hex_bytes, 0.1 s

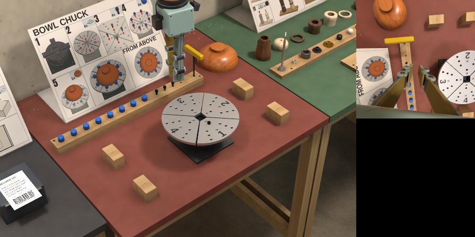R -34 1077 1463, 2 100 -2, 41 -3 -91, 21. Camera 1192, -2 65 76, 100 3 0

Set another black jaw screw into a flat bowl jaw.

824779872800801721E20
